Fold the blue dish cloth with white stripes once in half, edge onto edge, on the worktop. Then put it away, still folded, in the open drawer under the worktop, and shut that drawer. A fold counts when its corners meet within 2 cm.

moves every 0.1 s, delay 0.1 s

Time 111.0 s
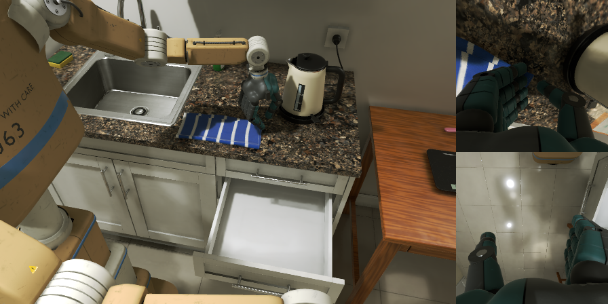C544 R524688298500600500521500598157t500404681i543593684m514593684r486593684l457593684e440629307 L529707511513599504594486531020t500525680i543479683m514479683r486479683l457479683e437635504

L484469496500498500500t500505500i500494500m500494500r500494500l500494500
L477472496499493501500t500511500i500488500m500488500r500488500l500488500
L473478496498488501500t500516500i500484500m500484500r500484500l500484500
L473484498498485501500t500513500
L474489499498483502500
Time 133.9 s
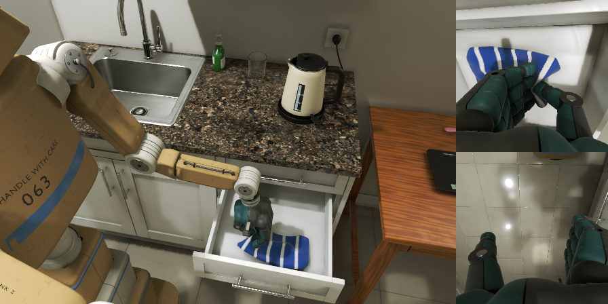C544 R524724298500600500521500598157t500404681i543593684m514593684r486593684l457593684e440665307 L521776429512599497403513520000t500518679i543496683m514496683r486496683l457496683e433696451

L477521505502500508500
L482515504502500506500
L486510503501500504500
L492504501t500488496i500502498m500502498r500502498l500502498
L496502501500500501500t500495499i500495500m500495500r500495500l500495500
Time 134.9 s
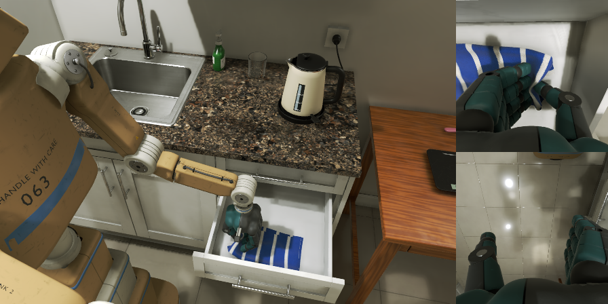C544 R523724298500600500521500598157t500404681i543593684m514593684r486593684l457593684e440665307 L510785432500600500402500521005t500518680i543486683m514486683r486486683l457486683e432696450

Lt500505500m500489501r500489501l500491501
Lt500505500
Lt500505500i500498500m500491501r500491501l500493501
Lt500504500i500498500m500490500r500490500l500492500
Lm500491501r500491501l500493501
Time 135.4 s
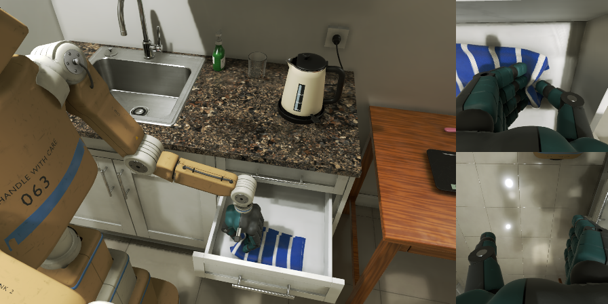C544 R523724298500600500521500598157t500404681i543593684m514593684r486593684l457593684e440665307 L510785431501600500402501521019t500523680i543478683m514478683r486478683l457478683e432696450

Lm500492501
Lt500506501i500499501m500491501r500491501l500493501
Lt500506501m500491501
Lt500507500i500499500m500491500r500491500l500493500
Lt500509500i500499500m500490500r500490500l500492500
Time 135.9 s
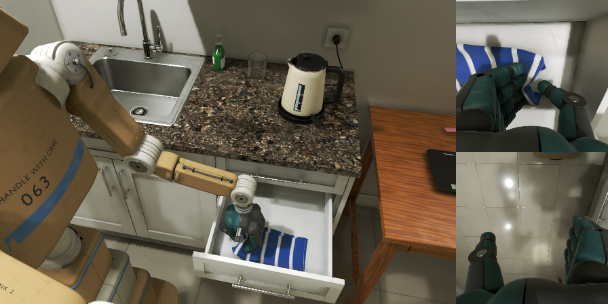C544 R523724298500600500521500598157t500404681i543593684m514593684r486593684l457593684e440665307 L510785431501600500402501521030t500527681i543471684m514471684r486471684l457471684e432696450

hold
Lt500508499
Lt500510499i500500501m500491500r500491500l500494500
Li500501500m500492500r500492500
Lt500506500i500498500m500490500r500490500l500492500
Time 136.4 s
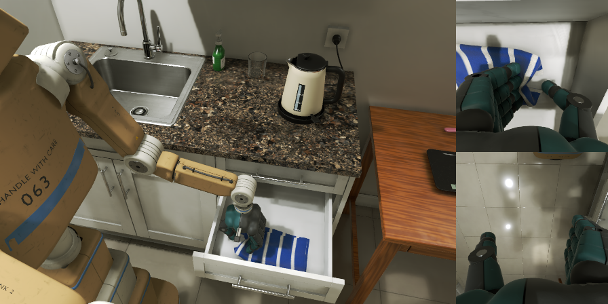C544 R523724298500600500521500598157t500404681i543593684m514593684r486593684l457593684e440665307 L510785431501600500402501521047t500538680i543465683m514465683r486465683l457465683e432697450

Li500499500m500490500r500490500l500492500
Lt500501500
Lt500500501
Lm500496501r500496501l500498501
Ll500499501
Lm500498501r500498501l500501501
Lm500499500r500499500
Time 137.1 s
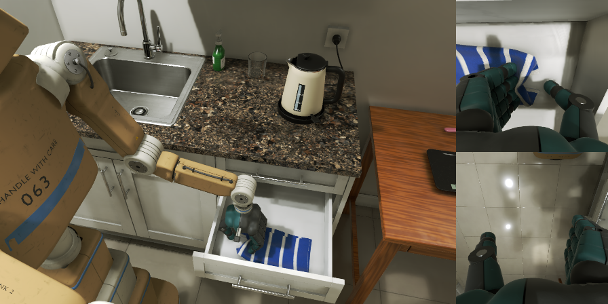C544 R523724298500600500521500598157t500404681i543593684m514593684r486593684l457593684e440665307 L510785431501600500402501521055t500540680i543459684m514459684r486459684l457459684e432696450

L500500500m500500501r500500501l500502500
L501499500t500498500i500503500m500501500r500501500l500502500
L501499500i500505500m500505500r500505500l500505500
L501499500i500501500m500501500r500501500l500501500
L501499500t500491498i500503499m500503499r500503499l500503499
L500499500t500495500i500504500m500504500r500504500l500504500
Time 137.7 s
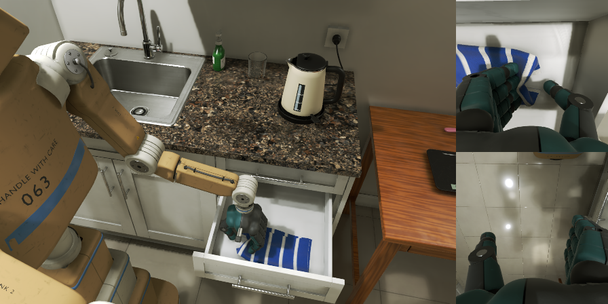C544 R524724298500600500521500598157t500404681i543593684m514593684r486593684l457593684e440665307 L511785431500600500402501521050t500539680i543463684m514463684r486463684l457463684e433696450

L501499500i500505500m500505500r500505500l500505500
L501499500t500497500
L500499500t500498500i500505500m500505500r500505500l500505500
L500499500t500497500i500501500m500501500r500501500l500501500
L500499500t500491498i500503499m500503499r500503499l500503499
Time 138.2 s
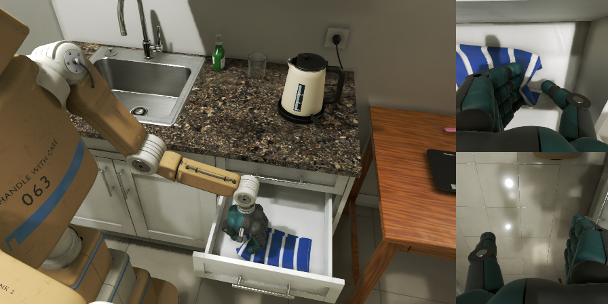C544 R524724298500600500521500598157t500404681i543593684m514593684r486593684l457593684e440665307 L513785431500600500402501521039t500533680i543469683m514469683r486469683l457469683e435695449

L501499500t500496500i500504500m500504500r500504500l500504500
L501499499
L501499499t500497501i500503501m500503501r500503501l500503501
L500499500t500498501i500504501m500504501r500504501l500504501
L500499500t500496500i500504500m500504500r500504500l500504500
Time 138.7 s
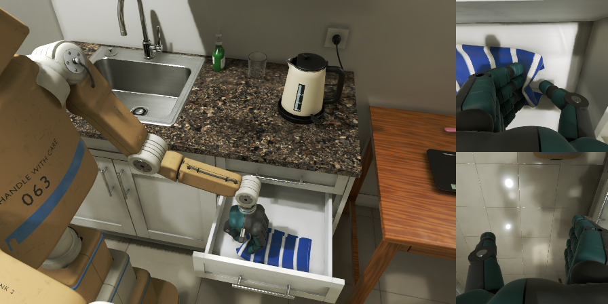C544 R524724298500600500521500598157t500404681i543593684m514593684r486593684l457593684e440665307 L514785431501600500402501521029t500528680i543473683m514473683r486473683l457473683e436695449

L500500500t500499500i500501500m500501500r500501500l500501500
L500500500t500495498i500502499m500502499r500502499l500502499
L500499500t500498500i500502500m500502500r500502500l500502500
L500499500t500498500i500501500m500501500r500501500l500501500
L501499500t500494499i500502500m500502500r500502500l500502500
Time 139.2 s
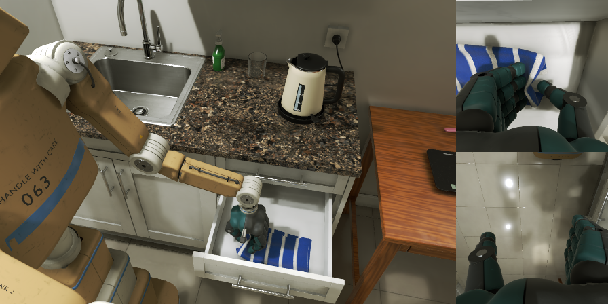C544 R524724298500600500521500598157t500404681i543593684m514593684r486593684l457593684e440665307 L515785431500600500402500521022t500525680i543477683m514477683r486477683l457477683e437694449

L501499500t500497501i500503501m500503501r500503501l500503501
L501499500t500496501i500504501m500504501r500504501l500504501
L501499500t500497501i500504501m500504501r500504501l500504501
L502500499t500496500i500505500m500505500r500505500l500505500
L502500499t500495500i500505500m500505500r500505500l500505500
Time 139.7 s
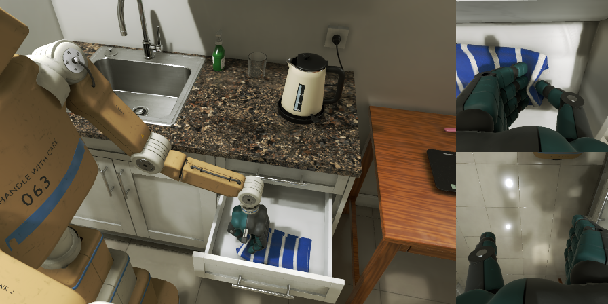C544 R523724298500600500521500598157t500404681i543593684m514593684r486593684l457593684e440665307 L516785430500600500402500521014t500521680i543481684m514481684r486481684l457481684e438693449

Lt500495500i500505500m500505500r500505500l500505500
L499499500t500495500i500504500m500504500r500504500l500504500
Lt500495500i500505500m500505500r500505500l500505500
Lt500495500i500505500m500505500r500505500l500505500
Lt500495500i500505500m500505500r500505500l500505500
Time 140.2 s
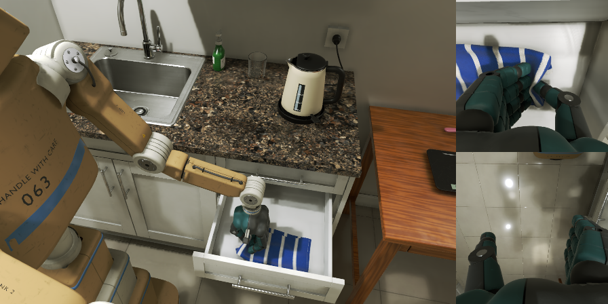C544 R524724298500600500521500598157t500404681i543593684m514593684r486593684l457593684e440665307 L517785430500600500402500521002t500516680i543488683m514488683r486488683l457488683e440692448

Lt500495500i500505500m500505500r500505500l500505500
Lt500499500i500505500m500505500r500505500l500505500
Lt500497499i500503500m500501500r500501500l500503500
Lt500489495i500505498m500505498r500505498l500505498
L496495501t500481491i500507496m500507496r500507496l500507496
L493489502t500477489i500509496m500509496r500509496l500509496
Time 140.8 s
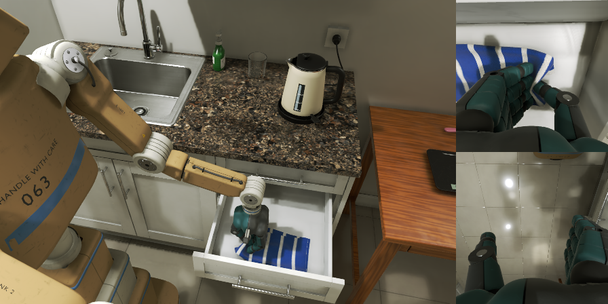C544 R524724298500600500521500598157t500404681i543593684m514593684r486593684l457593684e440665307 L517785430500600500402500521000t500515681i543492684m514492684r486492684l457492684e439693448

L491484502i500509496m500509496r500509496l500509496
L488482502
L485483503
L483486503
L483490503
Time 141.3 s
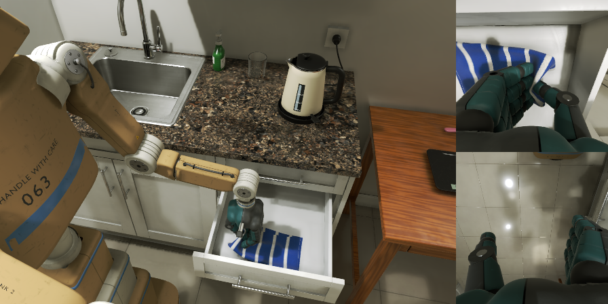C544 R523724298500600500521500598157t500404681i543593684m514593684r486593684l457593684e440665307 L511778432501600500402501521000t500514681i543493684m514492684r486492684l457493684e432696451

L486492503
L491495502
hold
hold
hold
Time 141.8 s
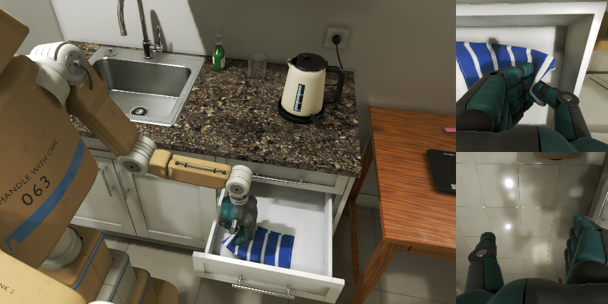C544 R524724298500600500521500598157t500404681i543593684m514593684r486593684l457593684e440665307 L507775432500600500402500521000t500514681i543493684m514492684r486492684l457493684e427699452

hold
hold
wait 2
L498504500501500505500
L497509500502500510500
L500509500503500511500
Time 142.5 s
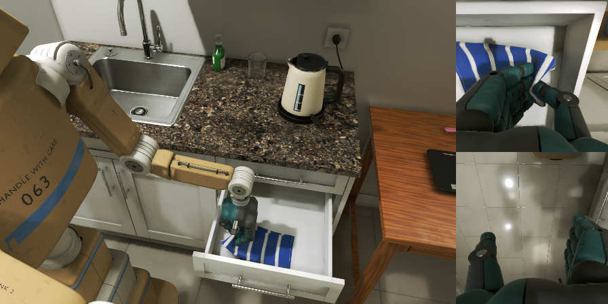C544 R523724298500600500521500598157t500404681i543593684m514593684r486593684l457593684e440665307 L506778432493600501402493520000t500514681i543493684m514493684r486492684l457493684e432697451

L502507500502500509500
L504505499501500506500
L507503498
L510501497
L510501497
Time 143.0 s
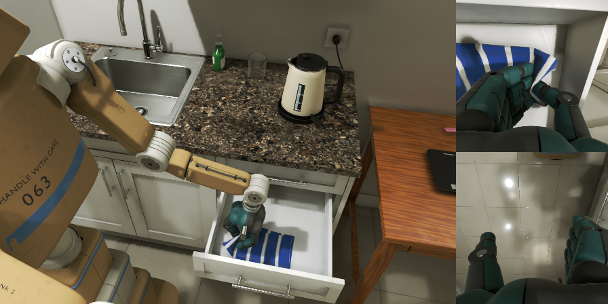C544 R524724298500600500521500598157t500404681i543593684m514593684r486593684l457593684e440665307 L510782432483598503404483520000t500514681i543493684m514493684r486493684l457493684e444690447

L510502498500500498500
L510503498499500496500
L507504498499500493500
L505504498498500491500
L503505499498500490500
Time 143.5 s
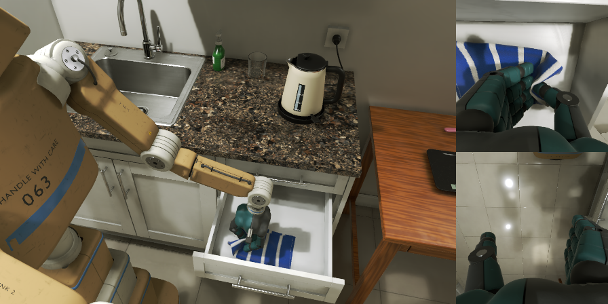C544 R524724298500600500521500598157t500404681i543593684m514593684r486593684l457593684e440665307 L515785431491600502403491521000t500514681i543493684m514493684r486492684l457493684e445689447

L502504500498500491500
L500503500499500494500
hold
L499503500
hold
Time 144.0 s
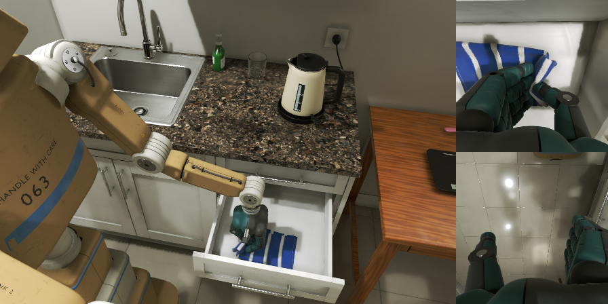C544 R523724297500600500521500598157t500404681i543593684m514593684r486593684l457593684e440665307 L516785430500600500402500521000t500514681i543493684m514492684r486492684l457493684e440692448

hold
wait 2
L494499501
L489495502
L484493504
L482492504
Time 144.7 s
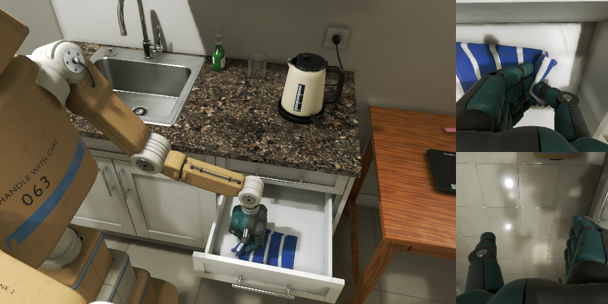C544 R524724298500600500521500598157t500404681i543593684m514593684r486593684l457593684e440665307 L514784431500600500402500521000t500514681i543493684m514492684r486492684l457493684e435695449

L481493504
L482495504
L484496504
L486497503
Lt500484492i500505497m500505497r500505497l500505497
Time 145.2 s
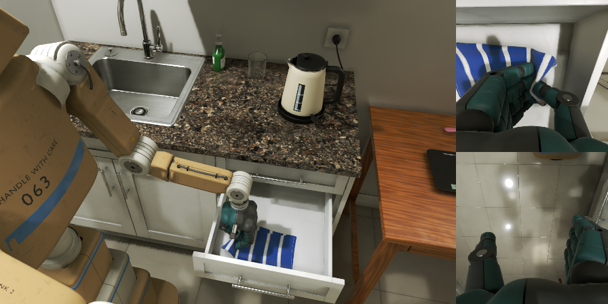C544 R523724298500600500521500598157t500404681i543593684m514593684r486593684l457593684e440665307 L506782433500600500402500520000t500514681i543493684m514492684r486492684l457493684e425699452

L498499500t500493497i500500499m500500499r500501499l500500499
L502498499t500505500i500491500m500491500r500491500l500491500
L502498499t500501500i500497500m500496500r500496500l500497500
L502499499t500507500i500493500m500491500r500491500l500493500
L502499499t500503500i500498500m500498500r500498500l500498500
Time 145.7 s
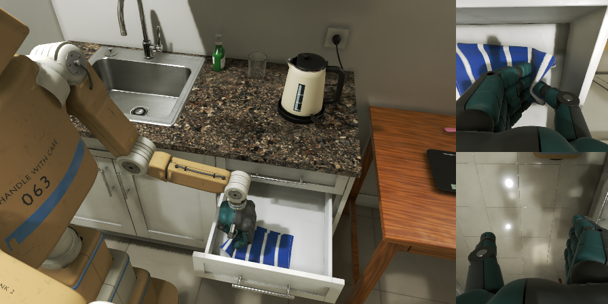C544 R524724298500600500521500598157t500404681i543593684m514593684r486593684l457593684e440665307 L505782433500600500402500520002t500515681i543487684m514487684r486487684l457487684e426699452

L502499500t500507500i500493500m500493500r500493500l500493500
L502498500t500502500i500499500m500499500r500499500l500499500
L502498499t500507500i500494500m500494500r500494500l500494500
L502499499t500502500i500499500m500499500r500499500l500499500
L502499499t500507500i500493500m500493500r500493500l500493500
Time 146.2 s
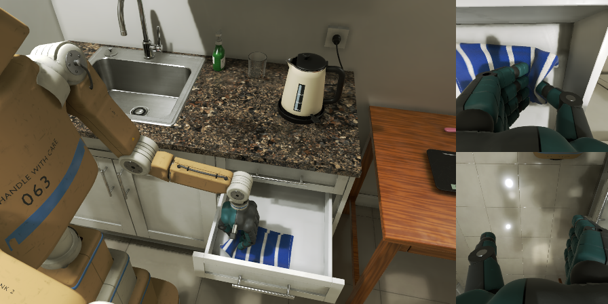C544 R524724298500600500521500598157t500404681i543593684m514593684r486593684l457593684e440665307 L507782432500600500402500520014t500521681i543481684m514481684r486481684l457481684e428698451

L502499500t500502500i500499500m500499500r500499500l500499500
L502499500t500507500i500493500m500493500r500493500l500493500
L502499500t500502500i500499500m500499500r500499500l500499500
L502498499t500507500i500494500m500494500r500494500l500494500
L503498499t500502500i500499500m500499500r500499500l500499500
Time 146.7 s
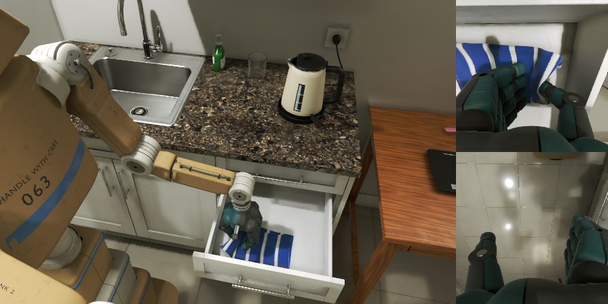C544 R524724298500600500521500598157t500404681i543593684m514593684r486593684l457593684e440665307 L509783432500600500402500520025t500527681i543476684m514476684r486476684l457476684e430697451

L502498499t500507500i500494500m500494500r500494500l500494500
L502499499t500502500i500499500m500499500r500499500l500499500
L502499500t500507500i500494500m500494500r500494500l500494500
L502499500t500501500i500499500m500499500r500499500l500499500
L502498500t500506500i500494500m500494500r500494500l500494500
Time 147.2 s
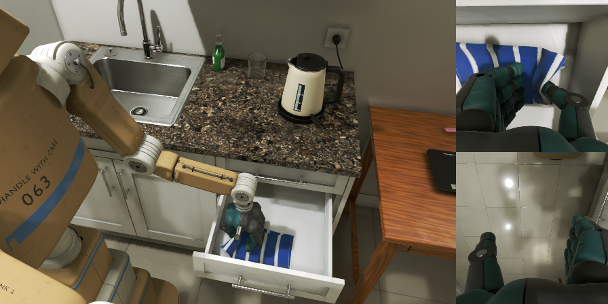C544 R524724298500600500521500598157t500404681i543593684m514593684r486593684l457593684e440665307 L511783432500600500402500521036t500532681i543471684m514471684r486471684l457471684e432696450

L502498499t500510500i500490500m500490500r500490500l500490500
L501498499t500512500i500489500m500489500r500489500l500489500
Lt500509499
hold
hold
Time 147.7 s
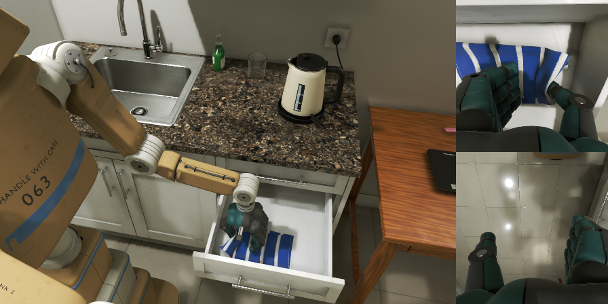C544 R524724298500600500521500598157t500404681i543593684m514593684r486593684l457593684e440665307 L512783431500600500402500521056t500542681i543460684m514460684r486460684l457460684e433696450

hold
Lt500501500
hold
hold
L498498499
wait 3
L500500500501500504500
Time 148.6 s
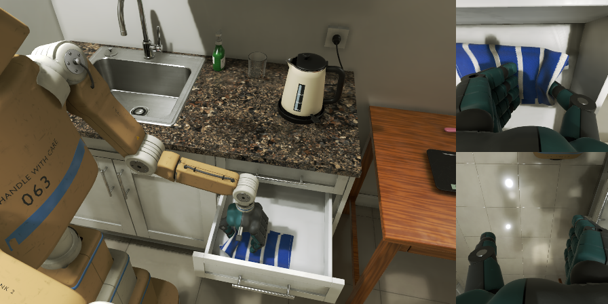C544 R524724298500600500521500598157t500404681i543593684m514593684r486593684l457593684e440665307 L511783431500600500402500521059t500544680i543459684m514459684r486459684l457459684e433696450

L501501499501500508500
L502501499501500508500
L500501500502500507500
L499500500502500505500
L498500500501500503500t500503500i500497500m500497500r500497500l500497500
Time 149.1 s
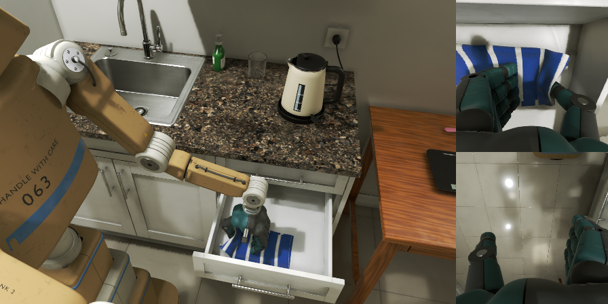C544 R524724298500600500521500598157t500404681i543593684m514593684r486593684l457593684e440665307 L512784431488599503403488520059t500544680i543459684m514459684r486459684l457459684e445689446

L498501501i500496500m500496500r500496500l500496500
L500501500
L501501500499500500500t500505500i500493499m500493499r500493499l500493499
L501501500t500502500i500495499m500495499r500495499l500495499
L500501500500500499500t500506500i500491499m500490499r500490499l500490499
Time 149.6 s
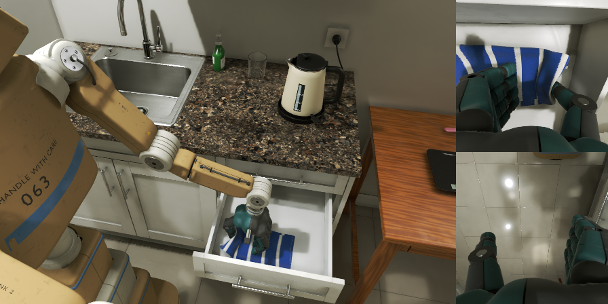C544 R523724298500600500521500598157t500404681i543593684m514593684r486593684l457593684e440665307 L514784431487599503403487521066t500547680i543455683m514455683r486455683l457455683e446688446

L500500499t500503500i500493500m500493500r500493500l500493500
L499500499t500507500i500490500m500490500r500490500l500490500
L500500500499500500500t500504500i500494501m500494501r500494501l500494501
L501500500t500507500i500491501m500491501r500491501l500490501
L501500500500500500500t500504500i500494501m500494501r500494501l500494501
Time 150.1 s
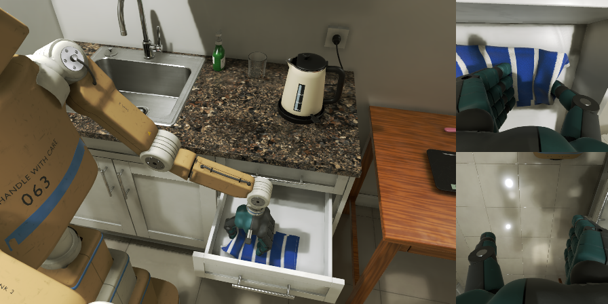C544 R523724298500600500521500598157t500404681i543593684m514593684r486593684l457593684e440665307 L515784430489599502403489521081t500553680i543446683m514446683r486446683l457446683e447688446

L500500499500500500500t500507500i500491500m500491500r500491500l500491500
L499500499t500505500i500494500m500494500r500494500l500494500
L500500499t500507500i500492500m500492500r500492500l500492500
L500500499500500500500
L500500499t500507500i500493500m500493500r500493500l500493500
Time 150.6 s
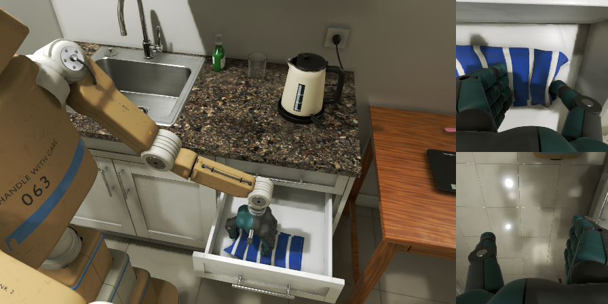C544 R523724298500600500521500598157t500404681i543593684m514593684r486593684l457593684e440665307 L517784430490599502403490520097t500559680i543437683m514437683r486437683l457437683e448687445

L500500499
L501500500t500507500i500494499m500494499r500494499l500494499
L500500500499500500500t500506500m500495499r500495499l500495499
L500500500t500507500i500494499m500494499r500494499l500494499
L500499499i500496500m500496500r500496500l500496500
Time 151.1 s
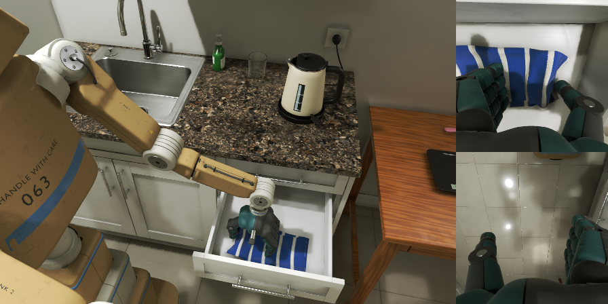C544 R524724298500600500521500598157t500404681i543593684m514593684r486593684l457593684e440665307 L518785430492600502403491521111t500567680i543430683m514430683r486430683l457430683e449686445

L500499499t500506500i500498501m500494500r500494500l500494500
L500498499500500500500i500501501m500497501r500497501l500496501
L500498499t500506500i500500501m500495500r500495500l500495500
L500499499m500498501r500499501
L500499499t500506500i500499500m500496500r500497500l500494500
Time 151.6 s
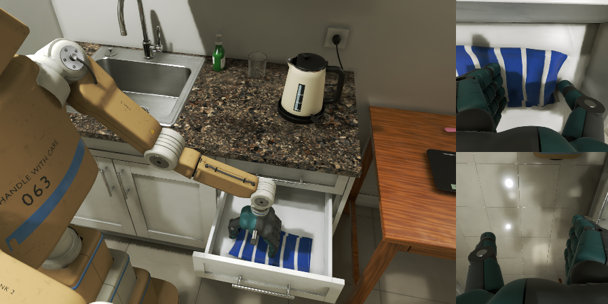C544 R524724298500600500521500598157t500404681i543593684m514593684r486593684l457593684e440665307 L520785429492600502402492520123t500573681i543424683m514424683r486424683l457424683e451685444

L500498499l500495500
L500498499t500507500i500498500m500494500r500495500l500492500
L501498500500500500500t500505500r500497500l500494500
L500498500t500507500i500496501m500493500r500494500l500491500
L500498500t500504500
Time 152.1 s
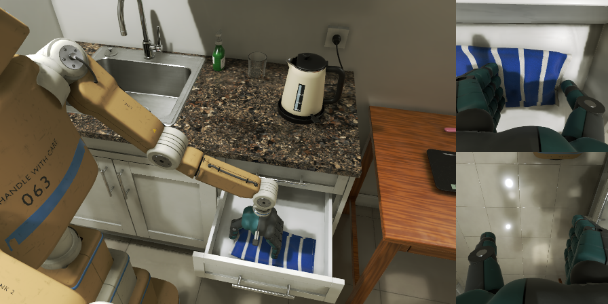C544 R524724298500600500521500598157t500404681i543593684m514593684r486593684l457593684e440665307 L522785429493600502402493520135t500580681i543419683m514419683r486419683l457419683e453683443

L500498499t500506500i500496500m500493500r500494500l500491499
L499498500m500494500
L499498500t500505500i500497500m500493499r500494500l500492499
L499498500499500500500l500493499
Lr500498500l500495499
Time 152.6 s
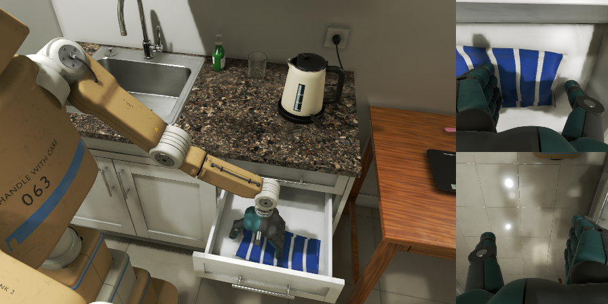C544 R523724298500600500521500598157t500404681i543593684m514593684r486593684l457593684e440665307 L524785428493600502402493520151t500588681i543411683m514411683r486411683l457411683e455681443

Lm500499500l500497500
Li500504501m500502501r500502501l500499500
Lm500504501r500503501l500500501
L496495500r500503501l500501500
L496485499r500504501l500501500
L497471497t500497500i500503500m500503500l500502500
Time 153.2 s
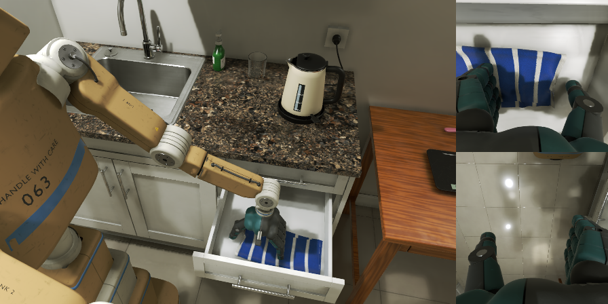C544 R524724298500600500521500598157t500404681i543593684m514593684r486593684l457593684e440665307 L524784428493600501402493520152t500589680i543411683m514411683r486411683l457411683e454682443

L498459494t500495500i500505500m500505500r500505500l500505500
L499453491499500500500i500507500m500507500r500507500l500507500
L500450488498500500500t500496500i500510500m500510500r500510500l500510500
L500452486498500500500t500496500i500504500m500504500r500504500l500504500
L499469490t500496500i500504500m500504500r500504500l500504500
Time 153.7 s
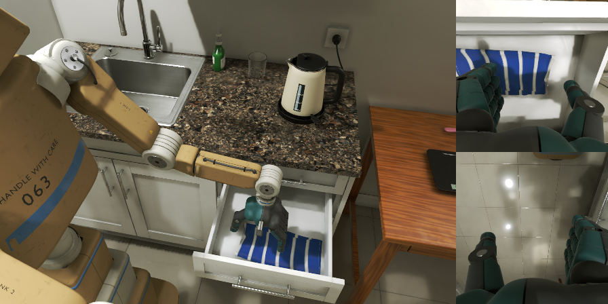C544 R523724298500600500521500598157t500404681i543593684m514593684r486593684l457593684e440665307 L524762424495600499402495520137t500584681i543421684m514421684r486421684l457421684e448687446

L499487496t500496500i500502500m500502500r500502500l500502500
Lt500497501
Lt500499500
L499499501t500497500
L499503502500502499500t500500499i500501500m500501500r500501500l500501500
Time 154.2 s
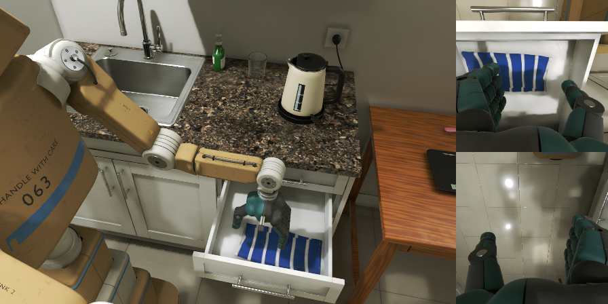C544 R524724298500600500521500598157t500404681i543593684m514593684r486593684l457593684e440665307 L524757422494600499402495520131t500580681i543423684m514423684r486423684l457423684e448687446

L500507503500503499500t500495500i500507500m500507500r500507500l500507500
L500511504500504499500t500490500i500511500m500511500r500511500l500511500
L501511504500504498500t500489500i500511500m500511500r500511500l500511500
L500512505500504498500t500490500i500511500m500511500r500511500l500511500
L500512505500504498500t500490500i500511500m500511500r500511500l500511500
